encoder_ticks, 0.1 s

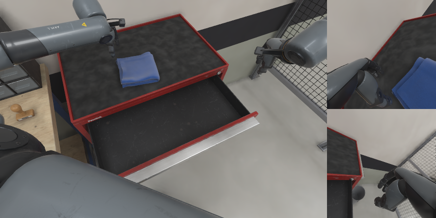R joints 69 66 -65 99 -126 58 -125, 635 -141 1093, 14 1 -99, 99 6 14, 25, tips 17 26 124, 25 68 125, 6 67 125, -14 68 121. L joints 35 80 -47 102 52 -61 64, 611 427 1032, -7 -2 -100, -90 -42 7, 64, tips 17 -7 124, 27 -86 125, 6 -87 125, -16 -87 121. Torso joints 761. Camera 115 24 1502, 50 18 -84, 34 -94 0
2834,2800,1310,3179,618,2707,625,25,17,26,124,25,68,125,6,67,125,-14,68,121,2450,2962,1517,3208,2642,1352,2776,64,17,-7,124,27,-86,125,6,-87,125,-16,-87,121,761

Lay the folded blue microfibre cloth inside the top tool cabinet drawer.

2834,2800,1310,3179,618,2707,625,25,17,26,124,25,68,125,6,67,125,-15,67,122,2465,2926,1510,3199,2610,1275,2876,63,17,-7,124,28,-86,125,6,-87,125,-17,-87,121,761
